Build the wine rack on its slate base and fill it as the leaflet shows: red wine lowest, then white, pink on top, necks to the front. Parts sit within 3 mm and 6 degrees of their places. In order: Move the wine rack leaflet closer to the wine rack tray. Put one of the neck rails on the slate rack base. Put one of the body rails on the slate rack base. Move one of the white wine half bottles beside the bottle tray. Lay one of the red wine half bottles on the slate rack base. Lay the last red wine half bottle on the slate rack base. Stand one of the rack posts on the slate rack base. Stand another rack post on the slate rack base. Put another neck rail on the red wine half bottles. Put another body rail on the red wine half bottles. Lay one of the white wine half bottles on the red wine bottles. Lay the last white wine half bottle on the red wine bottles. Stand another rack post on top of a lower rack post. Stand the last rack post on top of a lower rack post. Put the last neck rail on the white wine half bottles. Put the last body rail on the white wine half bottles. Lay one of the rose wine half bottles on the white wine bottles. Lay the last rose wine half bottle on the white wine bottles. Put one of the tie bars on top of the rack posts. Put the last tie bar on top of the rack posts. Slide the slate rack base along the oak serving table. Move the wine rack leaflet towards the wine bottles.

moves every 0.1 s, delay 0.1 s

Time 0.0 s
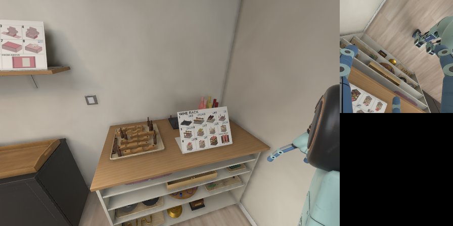C526 R619597333500600500411500455142t500418647i571541647m429541647e554519277

hold
R500497500
R500491500e500491500
R500483500e501481500
R499476502e501475499
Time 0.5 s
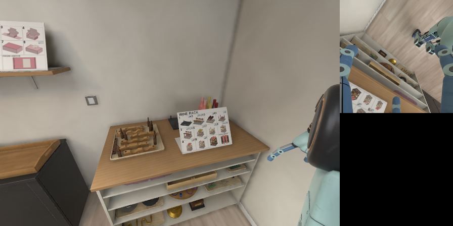C526 R619596333500600500411500455142t500418647i571541647m429541647e554519277

R499473502e501475499
R500474501501500500500e501475499
R500479500e501476499
R500480500e502476499
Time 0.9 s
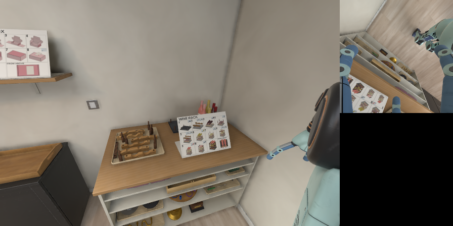C526 R619595334500600501411500455142t500418647i571541647m429541647e554520277

R500482500e503477500
R500485500e503477500
R500493499499500500500e503483500
hold
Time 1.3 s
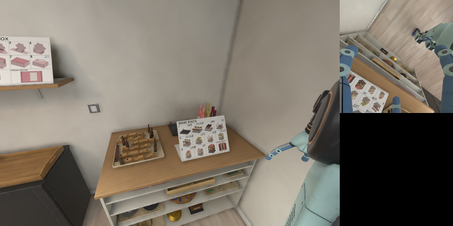C526 R618597334500600501411500455142t500418647i571541647m429541647e554519277

R501501498
hold
R501498498500500500500
Rt500501500i499500500m501500500
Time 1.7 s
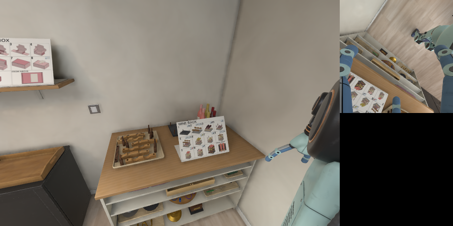C526 R618598334500600500411500455142t500418647i571541647m429541647e555518278

R495499503500499500500t500512500i490494500m510494500
R489499502500498500500
R478498501500495500500t500511500i491495500m509495500
R463497502499491500500t500507499i491495499m509495499
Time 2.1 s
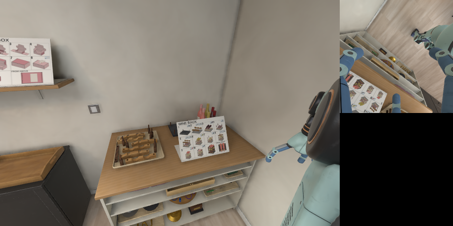C526 R616598334500600500411500453129t500428647i563536647m437536647e553517276

R450496503499487499500t500506500i491495500m509495500
R441495504498484499500t500505500i491495500m509495500
R437495504497481500500t500506500i490494500m510494500
R437496504497478500500t500507500i490494500m510494500
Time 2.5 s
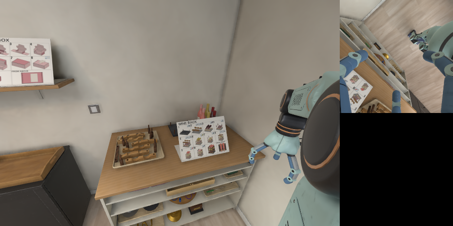C526 R593596336502600497424500435107t500436647i552530647m448530647e544516269

R437496505496477501500t500508500i490494500m510494500
R438495505496477501500t500508500i490494500m510494500
R436494506496475501500t500508500i496498500m504498500
R436494506495475502500t500508500i496498500m504498500
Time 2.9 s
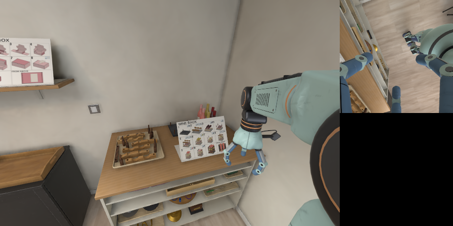C526 R566594337505600493450497413082t500446647i540523647m460523647e539515260

R437495506495476502500t500508500
R435495506495476503500t500503500i494497499m506497499
R435495505495477503500t500513498i480488495m520488495
R436495505495479503500t500505499i494496499m506496499
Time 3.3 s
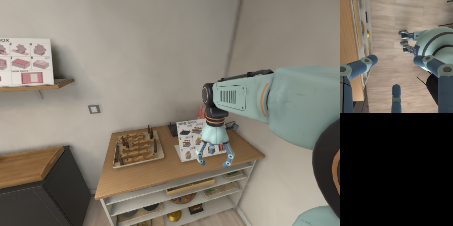C526 R542592339507599488480490403073t500453647i538522647m462522647e541515261

R435495505495480503500t500516497i486492496m514492496
R436495505495481503500t500497501i511506502m489506502
R436495505495482503500
R436496506495484503500
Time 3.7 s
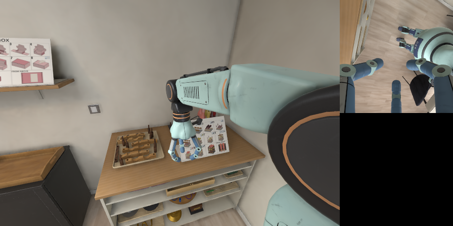C526 R514590341510598484511483402046t500465645i525514644m475514644e539516271

R436496507495486503500
R438498506496487502500
R443500505497489503500
R450503504498491503500
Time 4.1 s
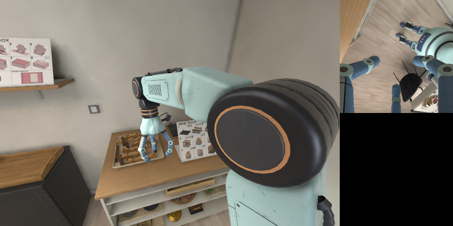C526 R484588343512597480534477409069t500457647i537521646m463521646e528520284

R460507503498493502500
R470512503499495502500
R481513502
R491511500500499501500
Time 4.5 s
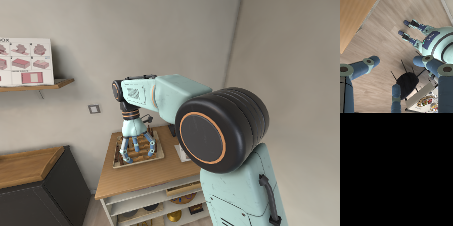C526 R469591344512597479543476413069t500457647i537521646m463521646e518525291

R497507499
hold
hold
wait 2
B502497499
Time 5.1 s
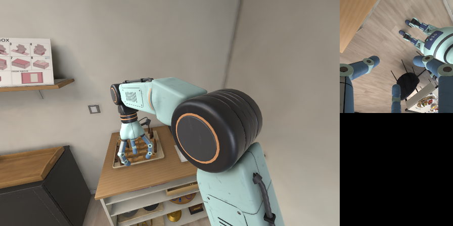C526 R467594344511597479544476413069t500457647i537521646m463521646e517526292

B503494498
B505491498
B506488497
B508484496
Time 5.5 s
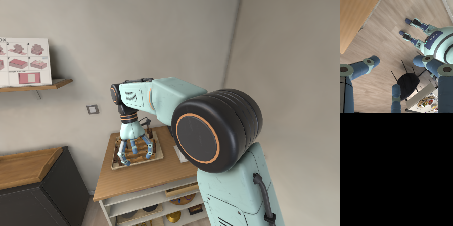C526 R467594344511597479544476413069t500457647i537521646m463521646e518526293

B509482495
B511479495
B512477494
B514475493
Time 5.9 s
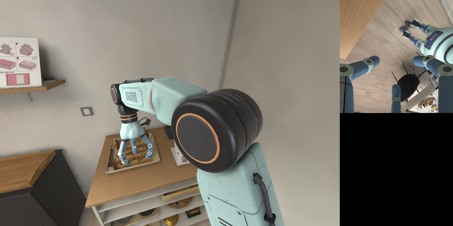C526 R467594344511597479544476413069t500457647i537521646m463521646e518526294

B515472492
B515470492
B516468492
B517467492
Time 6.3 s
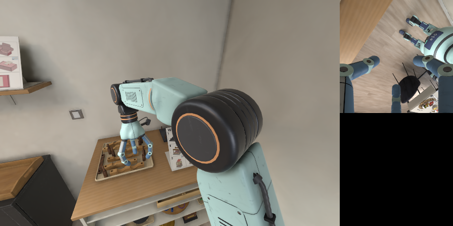C526 R467594344511597479544476413069t500457647i537521646m463521646e517526292

B518466491
B519464490
B519462490
B520461490
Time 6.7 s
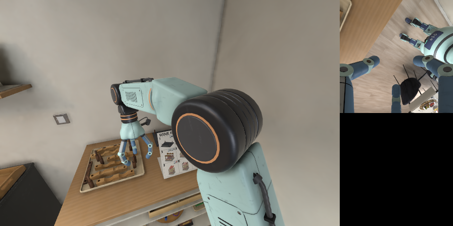C526 R467594344511597479544476413069t500457647i537521646m463521646e519526294

B521460490
B521460489
B521460489
B520461490
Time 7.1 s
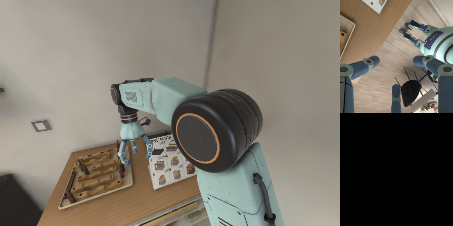C526 R467594344511597479544476413069t500457647i537521646m463521646e519526295

B520461490
B520461490
B520462490
B519463490
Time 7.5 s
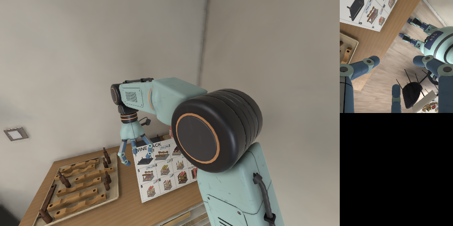C526 R467594344511597479544476413069t500457647i537521646m463521646e517526293

B519464490
B518465491
B517467492
R500500500 B516469492
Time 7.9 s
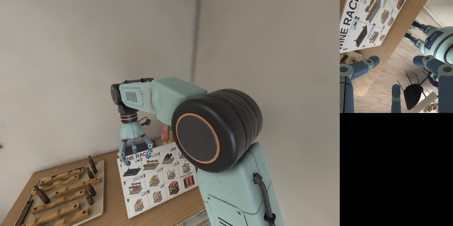C526 R467594344511597479544476413069t500457647i537521646m463521646e517526292

B515471492
B514473492
B513475493
B512477494
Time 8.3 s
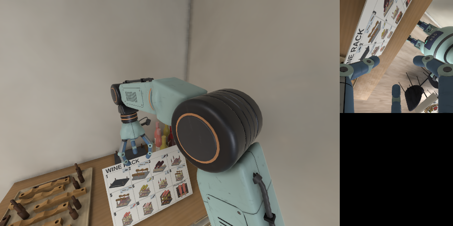C526 R467594344511597479544476413069t500457647i537521646m463521646e517526292

B511479495
B509482496
B508486496
B506489497
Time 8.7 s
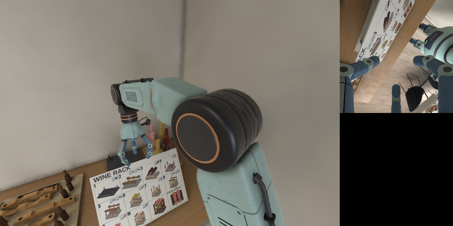C526 R467594344511597479544476413069t500457647i537521646m463521646e517526293

B504491498
B503494498
hold
hold
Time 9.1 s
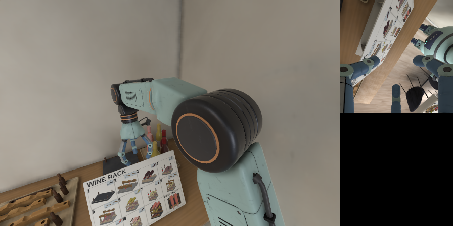C526 R467594344511597479544476413069t500457647i537521646m463521646e517526292

hold
hold
hold
hold
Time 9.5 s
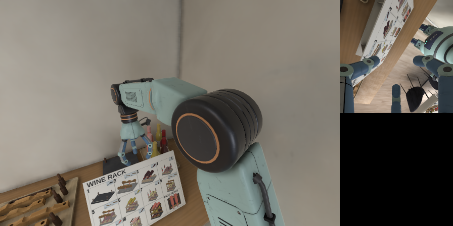C526 R467594344511597479544476413069t500457647i537521646m463521646e517526293

hold
hold
R497502504
R494505510
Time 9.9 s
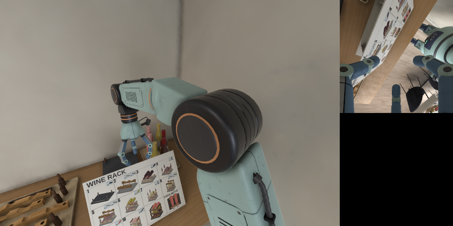C526 R467594344511597479544476413069t500457647i537521646m463521646e517526293

R488510520
R483514527500501500500
R481519529
R483521528
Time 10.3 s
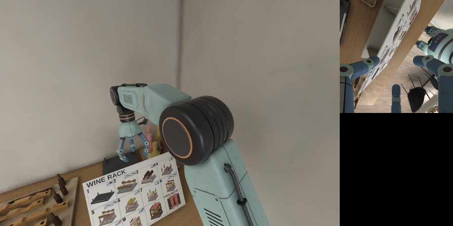C526 R461599354512597478543476413069t500457647i537521646m463521646e511531300

R487520521
R491520513500500501500
R496520503
R501518497
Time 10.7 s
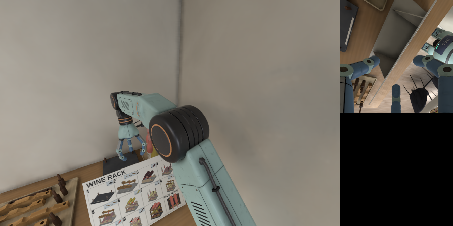C526 R456608361511597478543475413069t500457647i537521646m463521646e505539308

R502513495
R502507496
R501503498
hold
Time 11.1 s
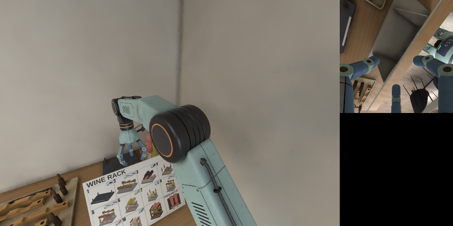C526 R457613360511597478543476413069t500457647i537521646m463521646e505539308

hold
R500505497
R500512494498499499500
R501520490492499496500
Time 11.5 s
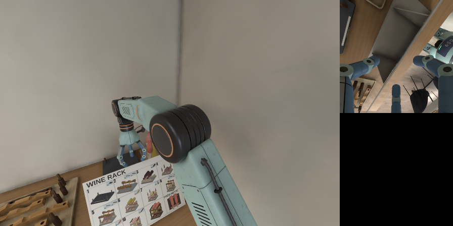C526 R456614359511597478543475413069t500457647i537521646m463521646e505538307

R502526488487500493500
R503528488485500492500
R505527489486500493500
R505524492491500496500
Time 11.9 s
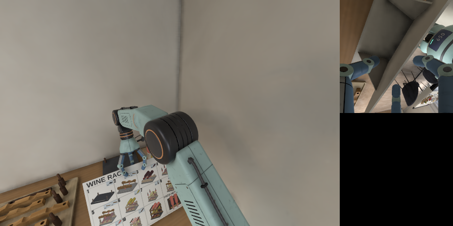C526 R458625353520590461541456420069t500457647i537521646m463521646e500545313

R503520495496500498500
R502514497
R501509498
hold
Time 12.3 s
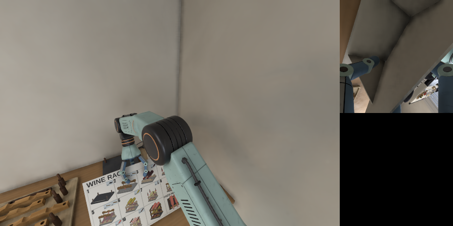C526 R459633351523587456539450423069t500457647i537521646m463521646e498550316

hold
hold
Rt500518500i491495500m509495500
Rt500515502
Rt500520499
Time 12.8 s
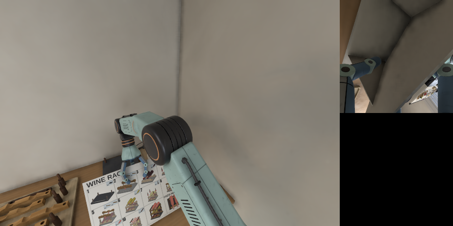C526 R459633351523587456539450423059t500465647i534519646m466519646e498550316

Rt500521496i496498500m504498500
Rt500522494
Rt500521493
Rt500520492
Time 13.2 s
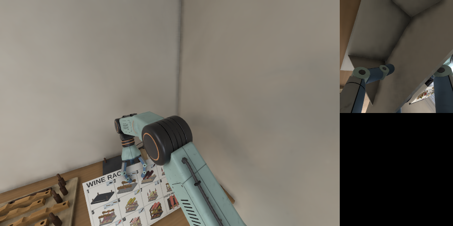C526 R459633351523587456539450423036t500487644i528516646m472516646e498550316

hold
Rt500514493
Rt500515492
Rt500516491i500496500m500496500
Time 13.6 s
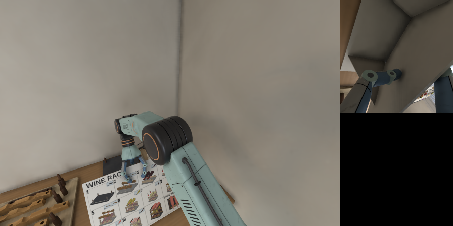C526 R459633351523587456539450423031t500503640i528518647m472518647e498550316

Rt500517487i500493500m501493500
Rt500512490i499489500m501489500
R500498500t500504496i499485499m501485499
R500496500t500497500i499482498m501482498
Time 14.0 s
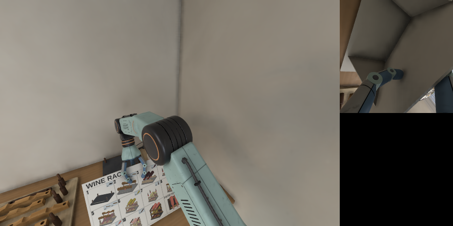C526 R459633351523587456539450423033t500506641i528519647m472519647e498550316

R500495500
R500494500
R500494500
R500495500
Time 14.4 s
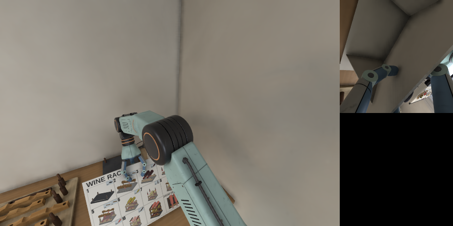C526 R459631351523587456539450423027t500496644i528510647m472510647e498549316

R500497500
R500498500
hold
hold
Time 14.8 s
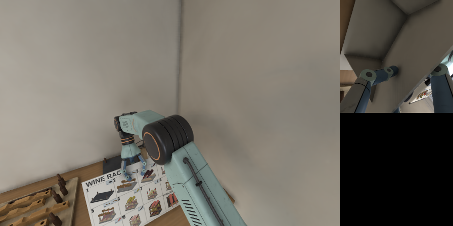C526 R459630351523587456539450423027t500496645i529510647m471510647e498549315

R500498499
R501496497
R504495492
R507495485
R509495477
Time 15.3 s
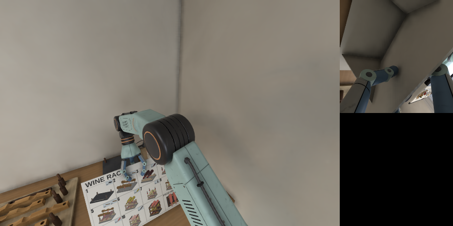C526 R460629349523587456539450423027t500496644i529510647m471510647e499547314

R510495471
R508495463
R506495457
R501493457
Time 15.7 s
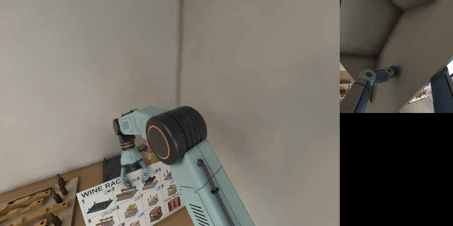C526 R464627337523587456539451423027t500496644i529510647m471510647e504538305

R496494457
R489496459
R484498461
R477499463
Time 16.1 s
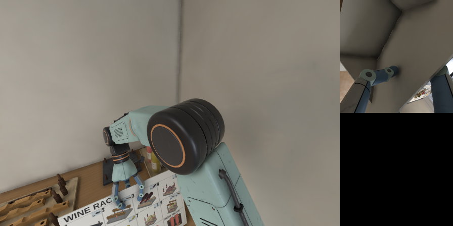C526 R463625320523587456539451422027t500496644i529509647m471510647e507531295

R470499467
R465499473
R461500477
R460500479
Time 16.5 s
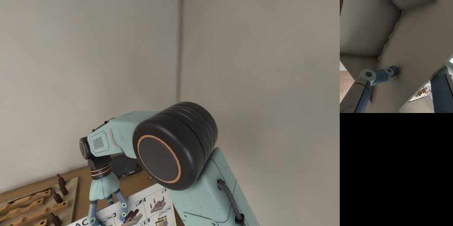C526 R450624304523587456539451423027t500496644i529509647m471510647e502531290

R459498480
R460498480
R461499480
R460500480
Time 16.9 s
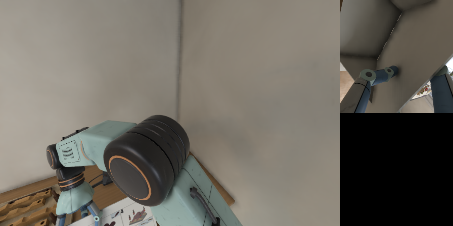C526 R433624295523587456539450423027t500496644i529509647m471509647e491537288

R460500480
R460500480
R460499480
R462500481
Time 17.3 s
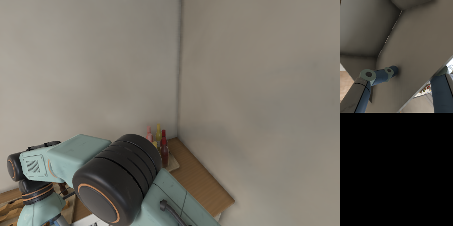C526 R416624286523587456539450423027t500496644i529509647m471509647e480546286

R465500483
R471500485
R476499487
R481499490
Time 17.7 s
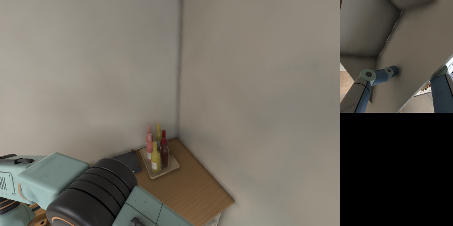C526 R402624279523587456539450423027t500496645i529509647m471509647e469558283

R486500493
R490500495
R493499497
hold
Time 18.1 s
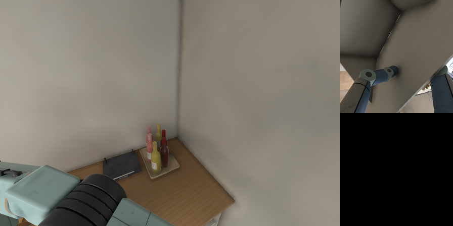C526 R394624275523587456539450423027t500496645i529509647m471509647e464566282

hold
hold
R502500497
R503501494
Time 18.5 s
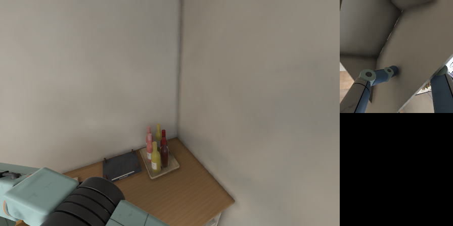C526 R393624275523587456539450423027t500496645i529509647m471509647e463568282

R505502491
R506504489
R505506491
R503507495
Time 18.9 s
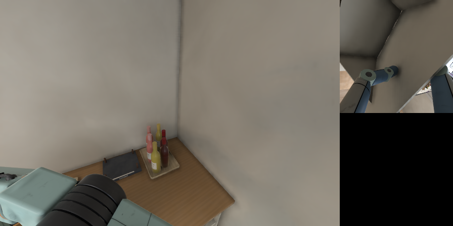C526 R395626271523587456539450423027t500495645i529509647m471509647e465563280

R499506503
R495505511
R493505514
R492505514
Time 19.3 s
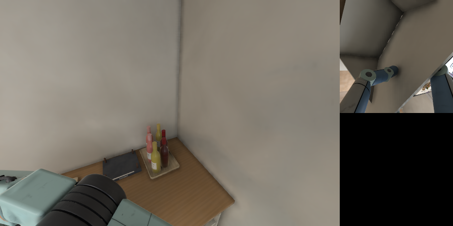C526 R394629272523587456539450423027t500495645i529509647m471509647e464564280

R493505513
R495505511
R497504508
R497503506
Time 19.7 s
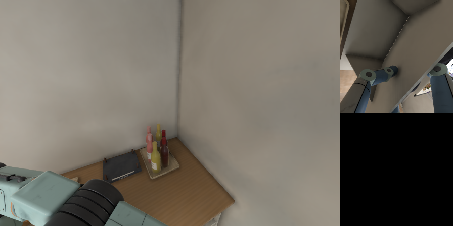C526 R391631277523587456539450423027t500495645i529509647m471509647e461572283

R497503504
R498502503
hold
hold
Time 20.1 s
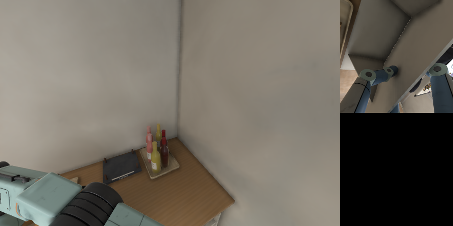C526 R390632279523587456539450423027t500495645i529509647m472509647e460576284

Rt500506497i500504500m500504500
Rt500502499i500502500m500502500
Rt500499500i501500500m499500500
Rt500495501i503499500m497499500
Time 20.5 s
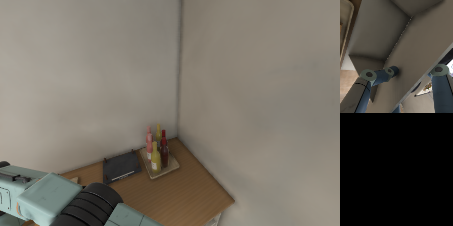C526 R390632279523587456539450423028t500496644i528513647m471513647e460576284

Rt500493501i505500500m495500500
Rt500471501i514509499m486509499
R499496501t500467501i521516498m479516498
R499489503t500472501i514513499m486513499
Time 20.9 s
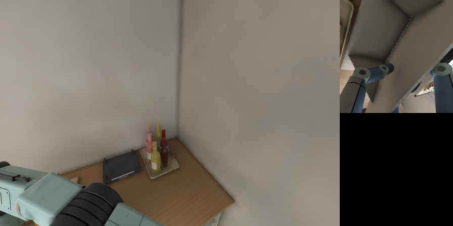C526 R390632279523587456539450423051t500479646i536516647m464516647e460576284

R497480507504501503500t500486500i503505499m497505499
R495474510509501505500t500494500i494498500m506498500
R494469512514500507500i491496500m509496500
R494469513517500508500
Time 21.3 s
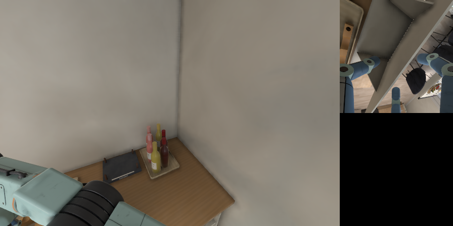C526 R388623283518591464541459418078t500458646i543524646m457524646e460574284

R495475510513500506500
R496485507506500503500
R497493504
hold
